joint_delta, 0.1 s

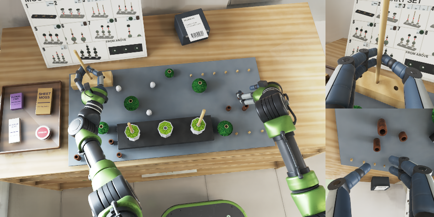R joints -11 1 94 -35 -61 -88, 598 -154 105, 44 24 -86, -47 88 0, 34, tips 0 -26 145, 12 25 147, -12 25 147. L joints 27 25 35 107 -54 -29, 738 426 129, 96 27 -11, 27 -96 0, 5, tips 0 11 145, 12 -11 147, -12 -12 146. Torso joints 716. Camera 230 193 1082, 33 -3 -94, -11 -99 -1

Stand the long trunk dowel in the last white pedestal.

R500500500500500500501t500500500i500500500m500500500 L500497507497501505495t500493497i500507498m500505498
